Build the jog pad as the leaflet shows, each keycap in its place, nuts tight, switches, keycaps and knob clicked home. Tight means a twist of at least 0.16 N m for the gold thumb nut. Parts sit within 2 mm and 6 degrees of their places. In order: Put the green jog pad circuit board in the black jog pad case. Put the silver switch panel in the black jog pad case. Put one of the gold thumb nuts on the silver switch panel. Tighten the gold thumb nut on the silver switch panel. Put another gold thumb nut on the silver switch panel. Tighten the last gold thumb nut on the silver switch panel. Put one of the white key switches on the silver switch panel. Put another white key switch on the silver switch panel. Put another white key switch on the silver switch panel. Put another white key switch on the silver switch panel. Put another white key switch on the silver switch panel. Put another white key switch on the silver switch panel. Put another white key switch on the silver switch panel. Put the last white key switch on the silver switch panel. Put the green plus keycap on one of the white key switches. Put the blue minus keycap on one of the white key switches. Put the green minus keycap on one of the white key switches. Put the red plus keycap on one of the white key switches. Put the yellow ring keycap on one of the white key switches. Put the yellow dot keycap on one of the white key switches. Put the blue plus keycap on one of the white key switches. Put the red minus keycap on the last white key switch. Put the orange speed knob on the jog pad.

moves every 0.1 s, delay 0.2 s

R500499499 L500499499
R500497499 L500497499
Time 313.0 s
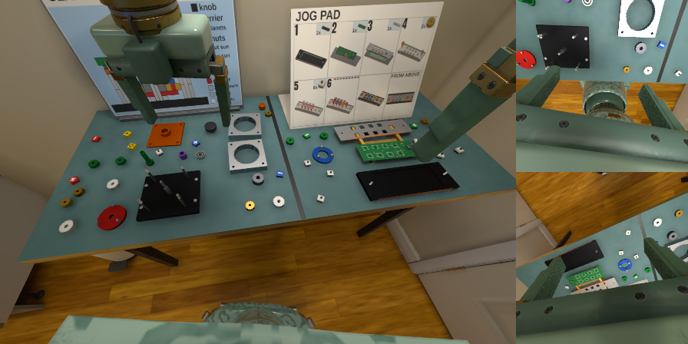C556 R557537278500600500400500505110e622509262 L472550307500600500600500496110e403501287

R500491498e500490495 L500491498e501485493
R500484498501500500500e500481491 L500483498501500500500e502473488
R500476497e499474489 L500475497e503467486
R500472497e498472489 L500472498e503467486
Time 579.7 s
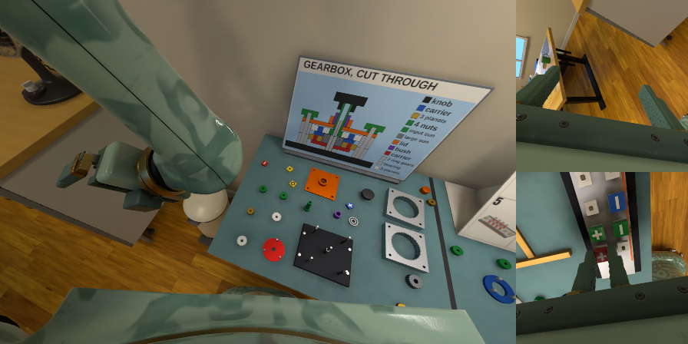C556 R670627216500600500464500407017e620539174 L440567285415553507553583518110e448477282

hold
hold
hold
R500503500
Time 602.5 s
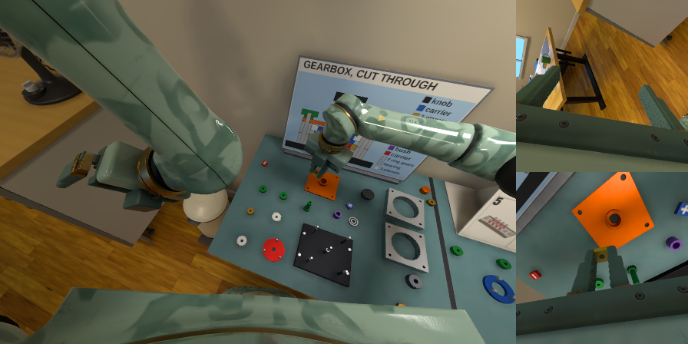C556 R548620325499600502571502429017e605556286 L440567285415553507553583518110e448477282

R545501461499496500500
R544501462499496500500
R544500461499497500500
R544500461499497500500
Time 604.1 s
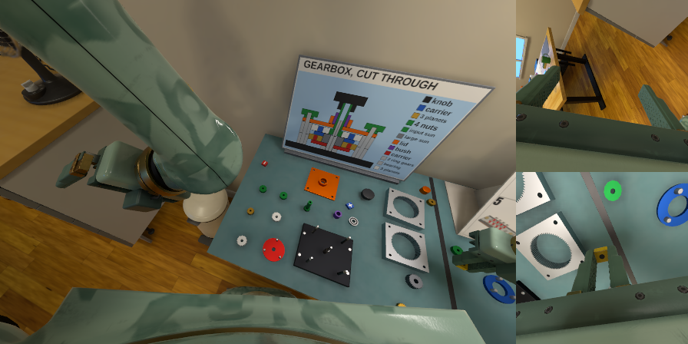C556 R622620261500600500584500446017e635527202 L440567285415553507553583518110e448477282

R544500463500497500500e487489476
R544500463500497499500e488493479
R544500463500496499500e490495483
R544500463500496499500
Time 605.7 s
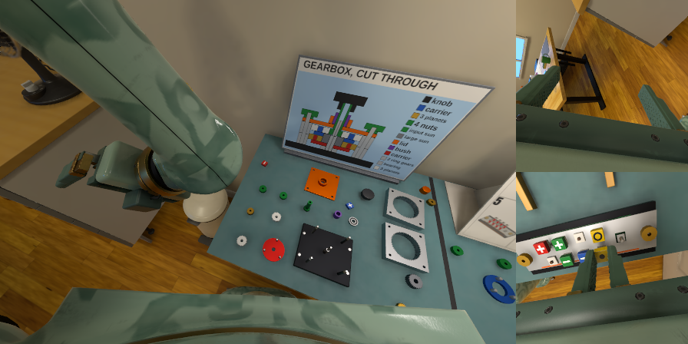C556 R689622203500600500593500464017e628530186 L440567285415553507553583518110e448477282

R498505498
hold
hold
hold
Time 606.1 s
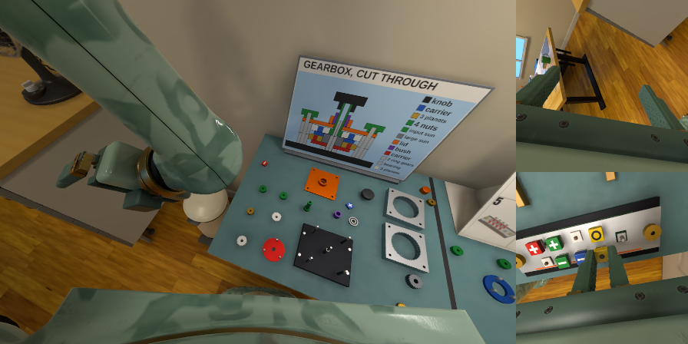C556 R688625202500600500593500464017e628532186 L440567285415553507553583518110e448477282

R499502499
R498505498
R498506497
R498505497
R499504499
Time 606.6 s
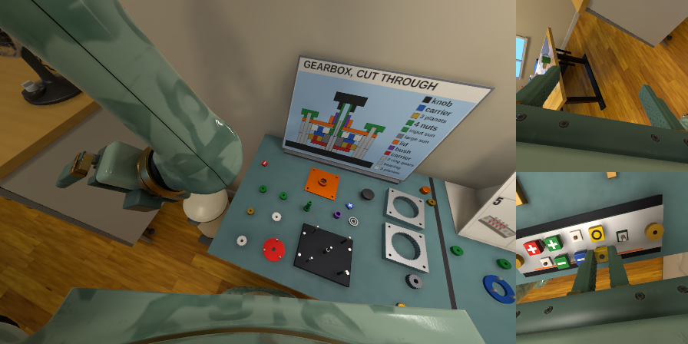C556 R687626201500600500593500464017e628532186 L440567285415553507553583518110e448477282

R500503500
hold
hold
hold
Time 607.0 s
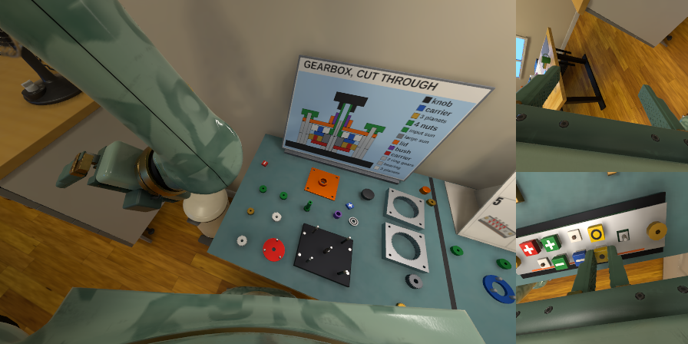C556 R687628201500600500593500464017e628533186 L440567285415553507553583518110e448477282

R500503500
R499505500
R499506500
R500507500500500501500
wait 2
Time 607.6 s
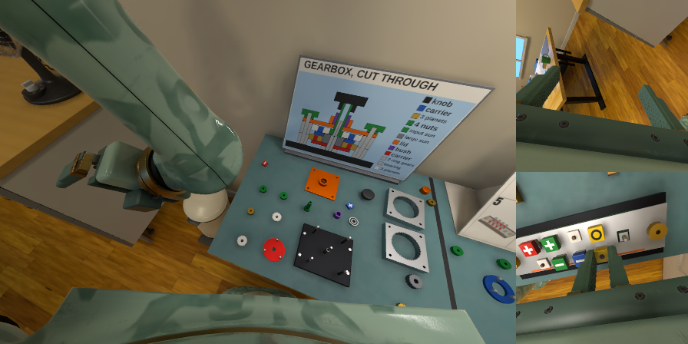C556 R688628201501600500593499464017e629533186 L440567285415553507553583518110e449477282

R500505500
R500502500
R500500500
R500498500
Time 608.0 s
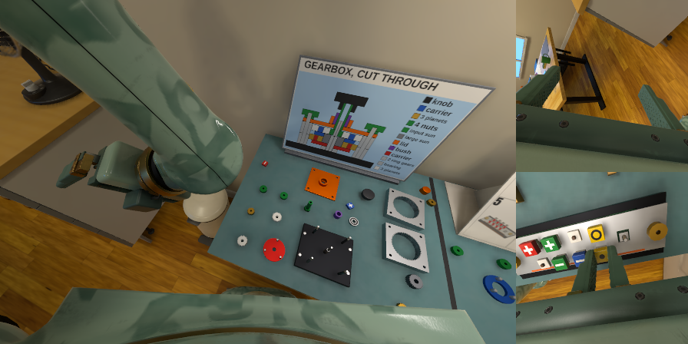C556 R688628201500600500593500464017e629534186 L440567285415553507553583518110e449477282

hold
hold
R500497500501500500510
R500497500501500500503
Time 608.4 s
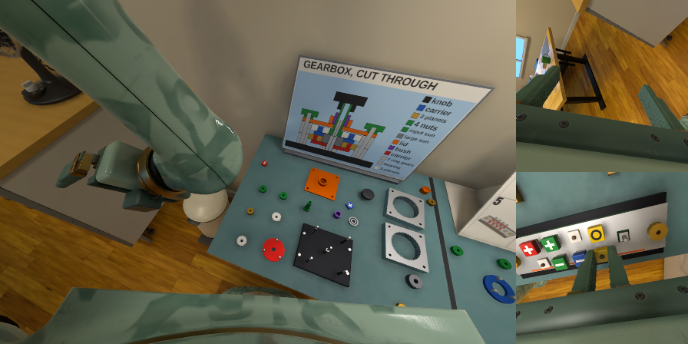C556 R687628201499600500593500464017e628533186 L440567285415553507553583518110e448477282

hold
R498499501500500500500
hold
hold
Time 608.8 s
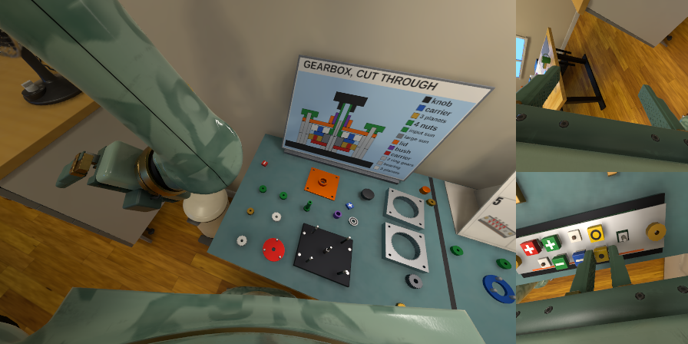C556 R687627201499600501593501464020e628533186 L440567285415553507553583518110e448477282

hold
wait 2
R500488499
R498477501
R485478513500503500500
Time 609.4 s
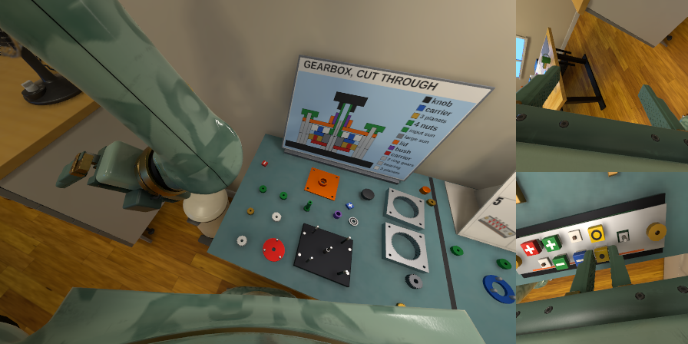C556 R687627201500600500593501464020e628533186 L440567285415553507553583518110e448477282

R470488527500506500500e492479491
R462495534500508500500e492481492
R459498536500508501500e495484497
R458499537500508501500e498486501
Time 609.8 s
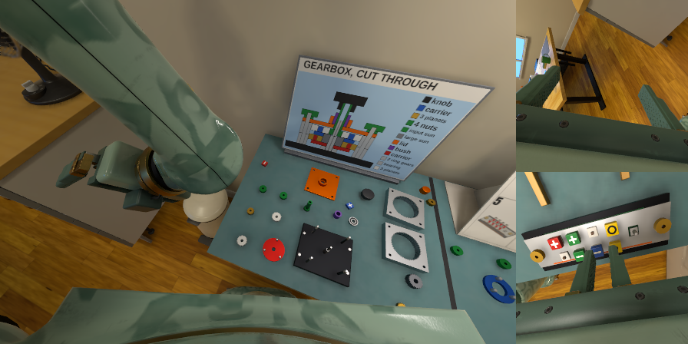C556 R681620206500600500592500460020e626525183 L440567285415553507553583518110e448477282

R459499537500509501500e500489504
R458499538500509501500e501492505
R458500537500508501500
R458500537501508501500
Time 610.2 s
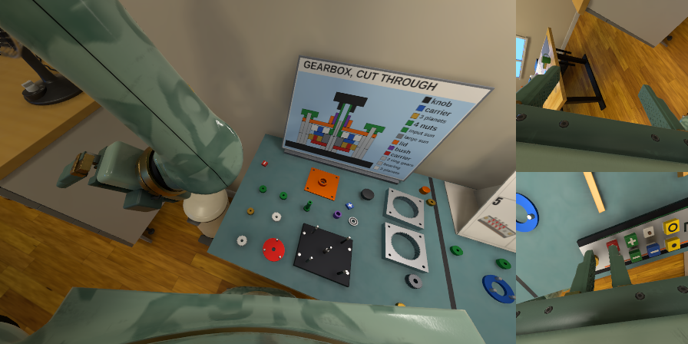C556 R664620222500600500586500449020e624518183 L440567285415553507553583518110e448477282

R458499537500508501500
R459499537500508501500e509505514
R459500536500508501500e511510516
R459499537500509501500e512512518
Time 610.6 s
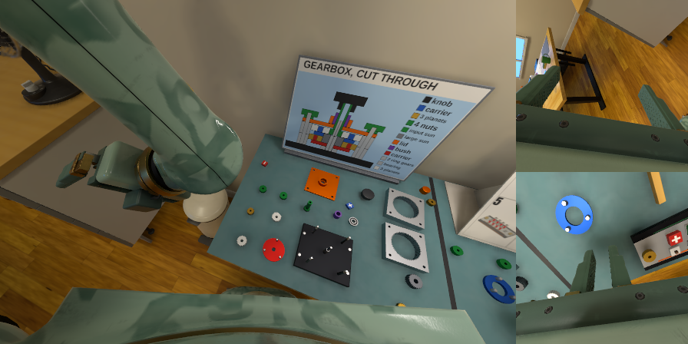C556 R647619238500600500580500440020e626516187 L440567285415553507553583518110e448477282

R459499536500509501500e513514523
R459500537500508500500e514518527
R459499537500508500500
R459499536500508501500
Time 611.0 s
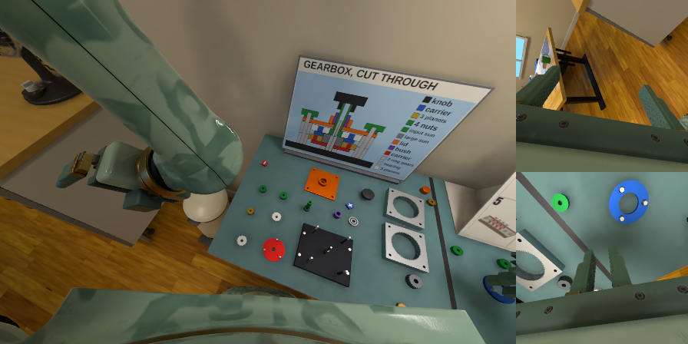C556 R630619253500600500572500430020e631521195 L440567285415553507553583518110e448477282

R459499536500508501500
R459500536500508500500
R459500536500508500500
R459499536500508500500
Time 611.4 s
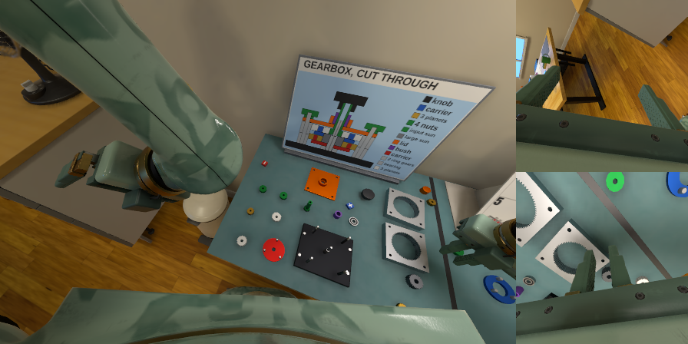C556 R612619269500600500563500422020e637530210 L440567285415553507553583518110e448476282

R459499537500508501500
R460499537500509501500
R460500536500508500500e488520554
R460500536500508500500
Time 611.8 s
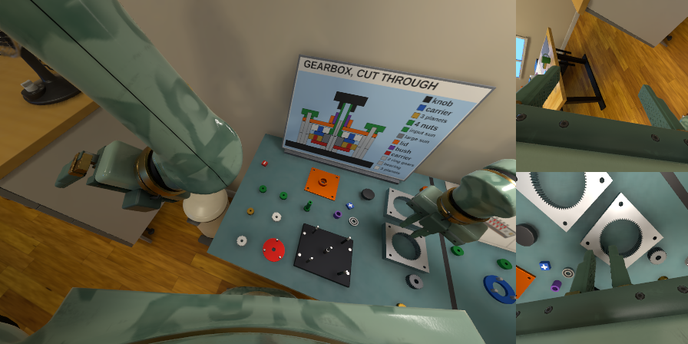C556 R595619285500600500553500415020e638541231 L440567285415553507553583518110e448476281

R461501536500508500500
R468504528500506500500
R479505519501504500500
R489503509
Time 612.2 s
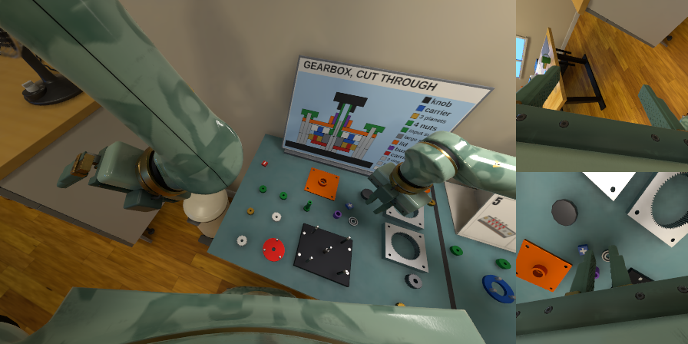C556 R578620301500600499542500409020e631550254 L440567285415553507553583518110e448477282

hold
hold
hold
R500510500500501500511
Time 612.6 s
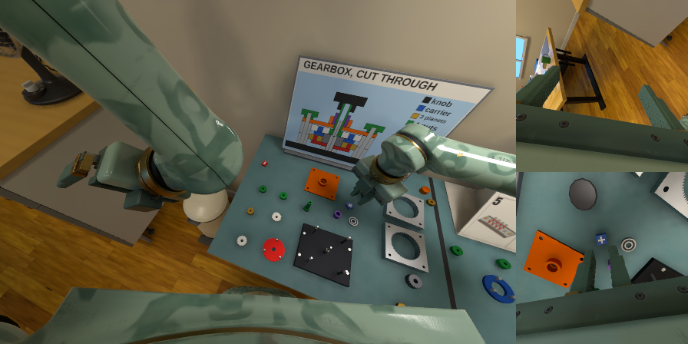C556 R572622306500600500538500408020e628552261 L440567285415553507553583518110e448477282

R500519500500502500500
R500524501
R500523500500501500500
R500520500
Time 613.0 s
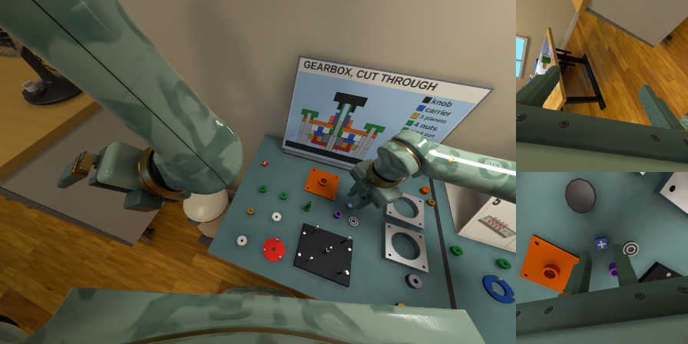C556 R572627306500600500537500407031e627554261 L440567285415553507553583518110e448477282

R500515500
R500508499
hold
hold
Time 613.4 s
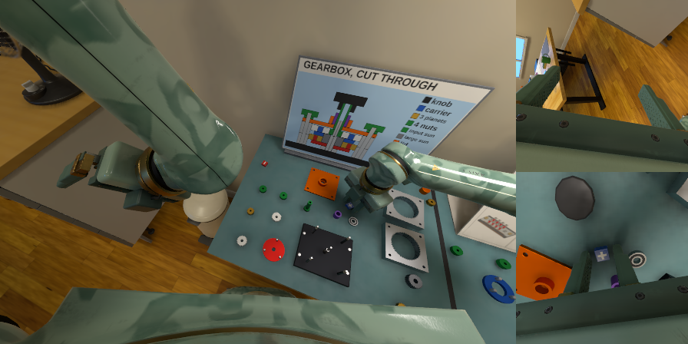C556 R572635306500600500536500407031e626558262 L440567285415553507553583518110e448477282

R500490500
R500480500
R499471500
R500469499
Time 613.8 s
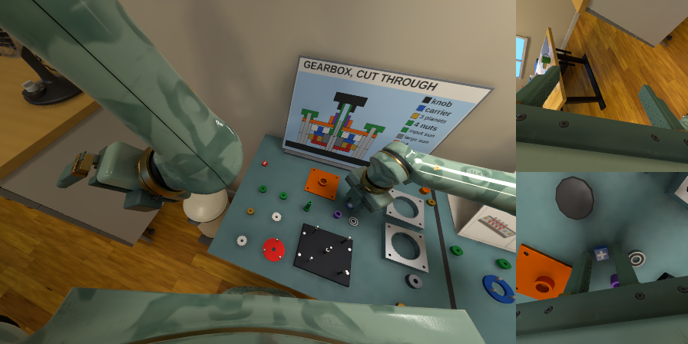C556 R573632306500600500536500407031e626558261 L440567285415553507553583518110e448477282

R500479499
R500492499
hold
R500500500
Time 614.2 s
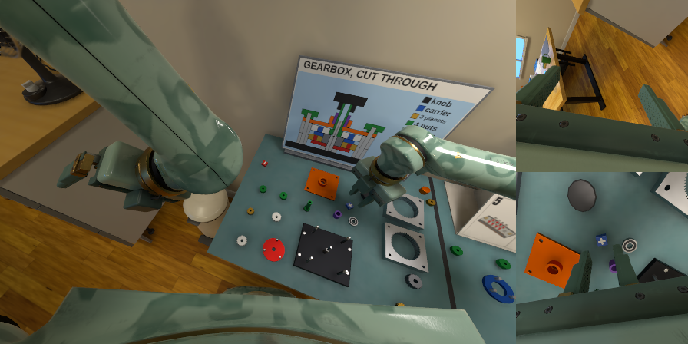C556 R572622306500600500536500407031e627553261 L440567285415553507553583518110e448477282

R500501500
R499509500
R499517500e498504503
R499521500
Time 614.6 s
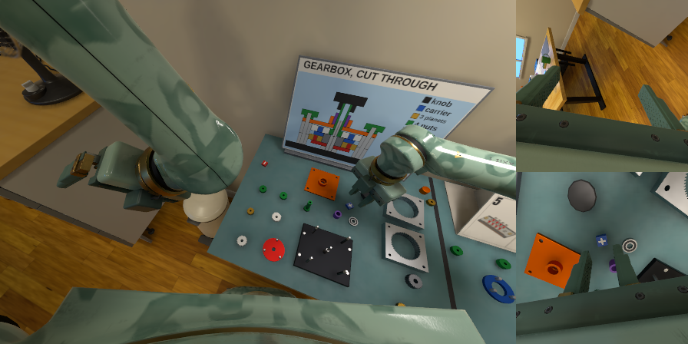C556 R572623306500600500536500407031e627553261 L440567285415553507553583518110e448477282

R500521501
R500519500
R500515499
R500508500
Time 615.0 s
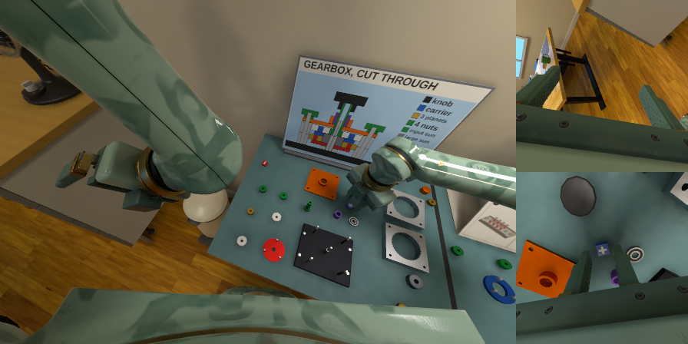C556 R572632306500600500536500407031e626556262 L440567285415553507553583518110e448477282

hold
hold
R499500499
R500500499500500500469
hold
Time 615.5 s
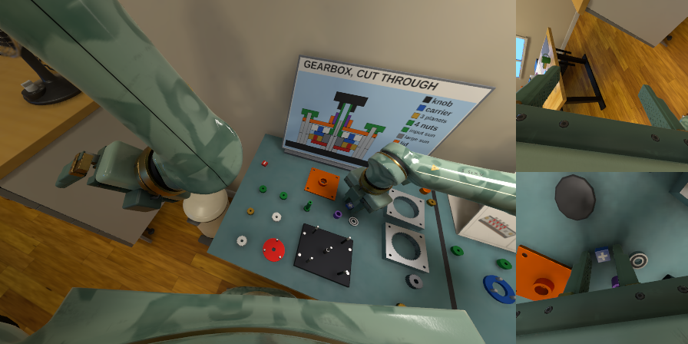C556 R572635306500600500536500407031e625558262 L440567285415553507553583518110e448477282

hold
hold
R499498500
R499489500
R501478498500501500500
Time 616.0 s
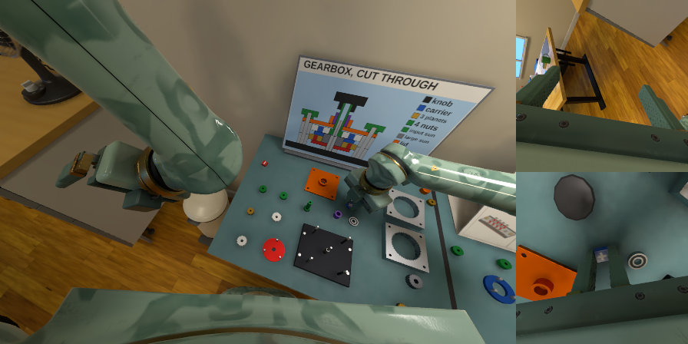C556 R572635306500600500536500407017e625558262 L440567285415553507553583518110e448477282

R510469491500503500500
R520467482499505500500
R531475472499507500500
R539486466500508500500
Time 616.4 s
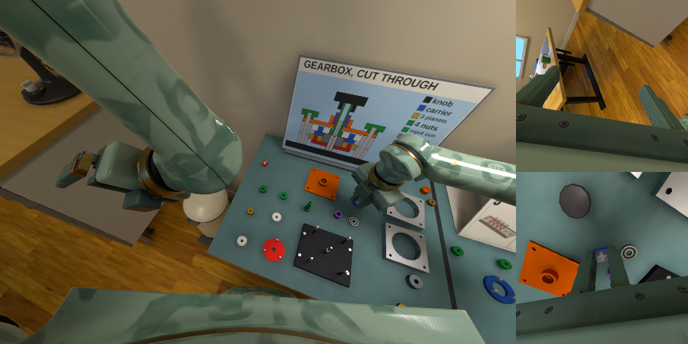C556 R575625304500600501534500406017e628554260 L440567285415553507553583518110e448477282

R543494463500508500500
R543498462499508500500
R543500462499508500500
R543500462500508500500
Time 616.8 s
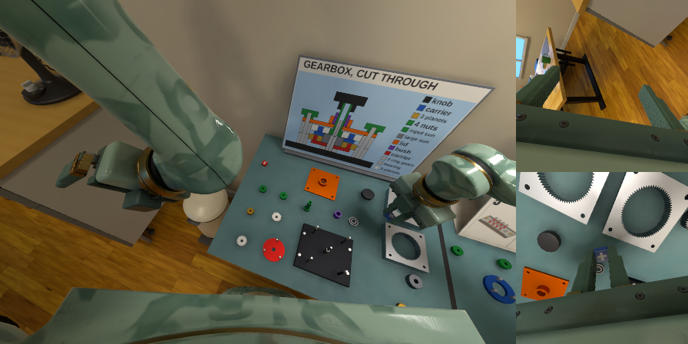C556 R591619290500600500523500403017e636545240 L440567285415553507553583518110e448477282

R543500463500508500500
R543500463500508500500
R543500463500508500500e491477456
R544500463500508500500e489480458
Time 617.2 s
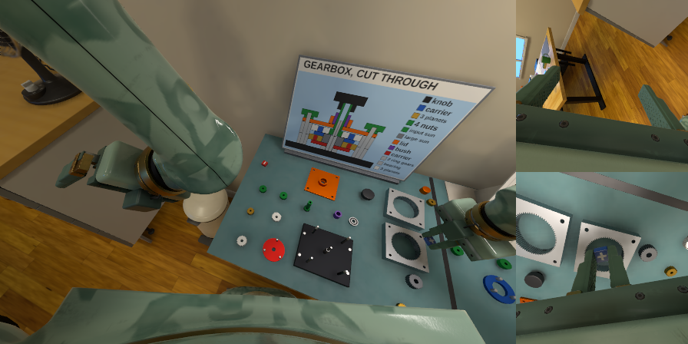C556 R610620274500600500511500401017e638533218 L440567285415553507553583518110e448477282

R544500462500508500500
R544500462500508499500
R544500462500508499500
R544499463500508500500
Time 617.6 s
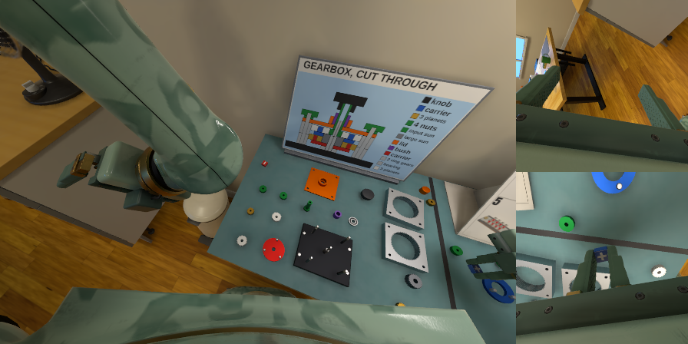C556 R628620258499600500500500400017e634524201 L440567285415553507553583518110e448477282

R544499463500508500500e488494478
R544500463500508500500
R543500463500508499500
R544500463499508499500
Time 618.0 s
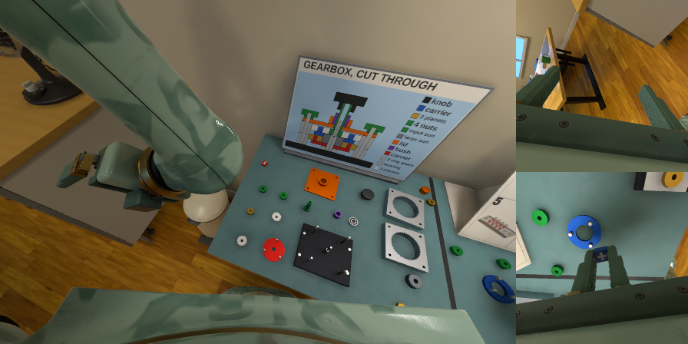C556 R647620242499600500488500401017e628519190 L440567285415553507553583518110e448477282

R544500462499508499500
R544500462500508500500e498509493
R544500462500508500500e500513495
R544501463500507499500e503514500
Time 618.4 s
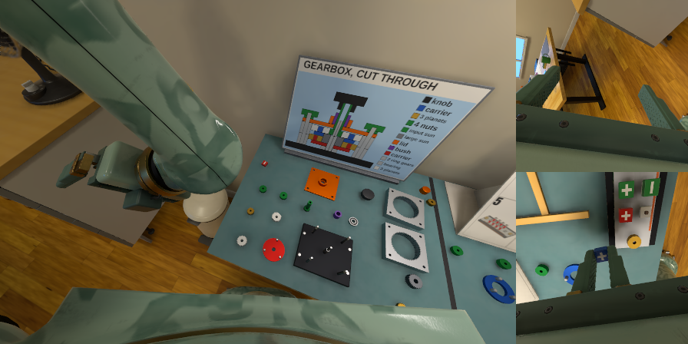C556 R665620226499600500476500403017e626519186 L440567285415553507553583518110e448477282

R540502466500507499500e505515504
R532504472500506499500
R518506485
R504507497499501499500
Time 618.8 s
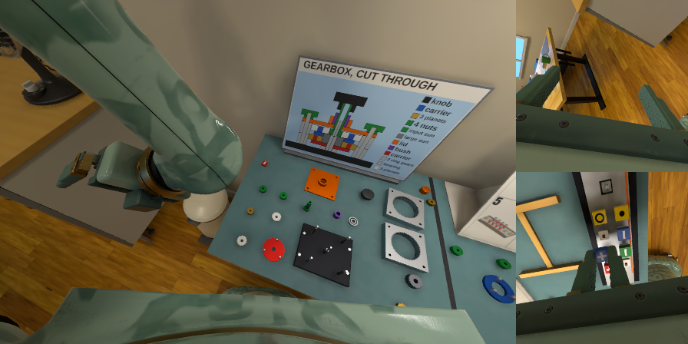C556 R682620211499600501466500406017e627525185 L440567285415553507553583518110e448477282

R497509502
R496508503
R497505502
hold
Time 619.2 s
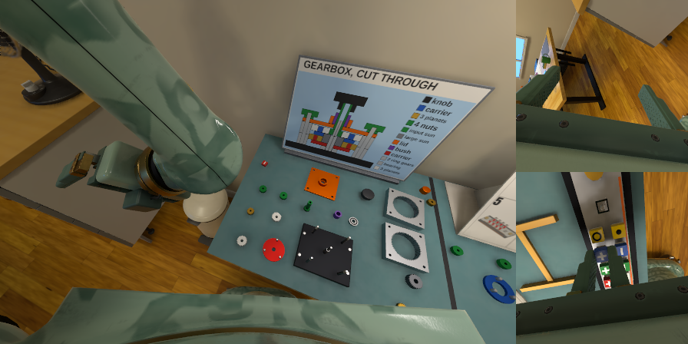C556 R685624209500600500464500407017e628528187 L440567285415553507553583518110e448477282

hold
hold
R498503501
R496507502
R496507503
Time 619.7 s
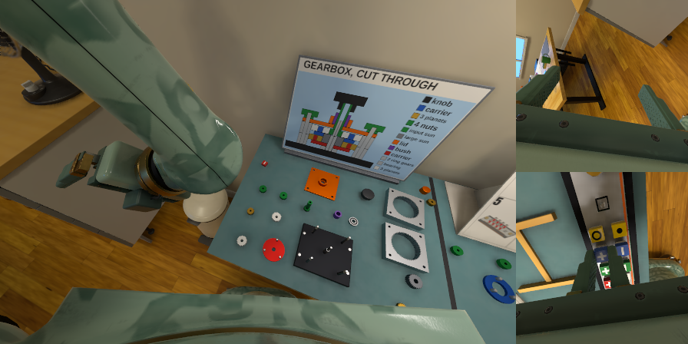C556 R684625209500600500464500407017e628529187 L440567285415553507553583518110e448477282

R497506502
R499504500
R500503499
hold
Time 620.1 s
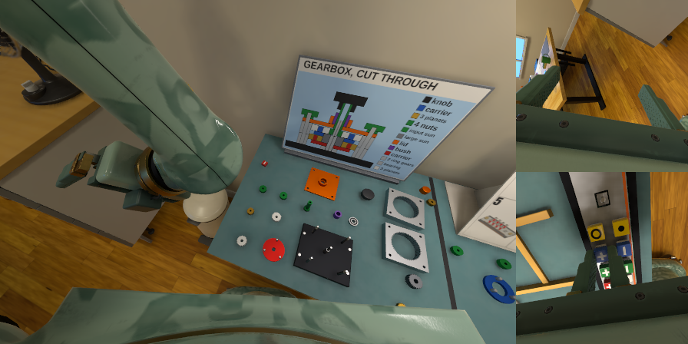C556 R683628210500600500464500407017e629529187 L440567285415553507553583518110e448477282

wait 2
R500503500
R499505500
R499506501
R500507500
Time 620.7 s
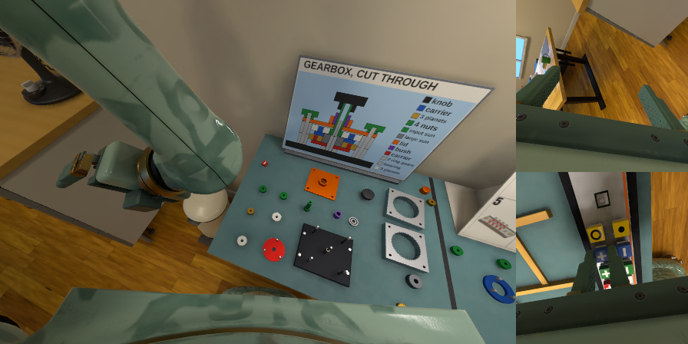C556 R683628210500600500464500407017e629530188 L440567285415553507553583518110e448477282

hold
hold
R500505500
R500502500
